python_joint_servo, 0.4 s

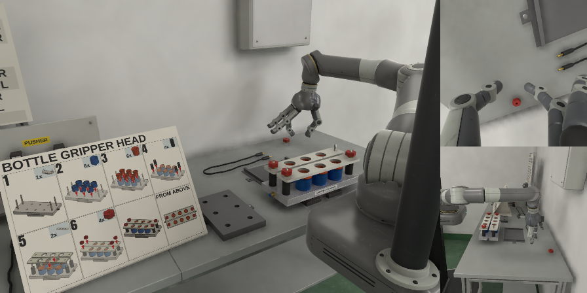R joints 70 75 88 75 -104 102 -89, 656 -325 89, 12 6 -99, 46 88 11, 44, tips 0 -35 176, 30 122 160, 0 32 178, -30 122 159. Torso joints 739. Base. Camera -268 625 524, 80 -48 -36, -53 -85 -4
arm.servo_j([1.216, 1.315, 1.532, 1.306, -1.819, 1.775, -1.554])
arm.gripper.move(0.044)
arm.move_thumb(0.000, -0.035, 0.176)
arm.move_index(0.030, 0.122, 0.160)
arm.move_middle(0.000, 0.032, 0.178)
arm.move_ring(-0.030, 0.122, 0.159)
torso.move(0.739)
base.move(0.000, 0.000, 0.000)

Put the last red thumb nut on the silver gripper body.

arm.servo_j([1.111, 1.330, 1.478, 1.132, -1.797, 1.745, -1.929])
arm.move_index(0.030, 0.126, 0.155)
arm.move_ring(-0.030, 0.125, 0.157)
torso.move(0.737)
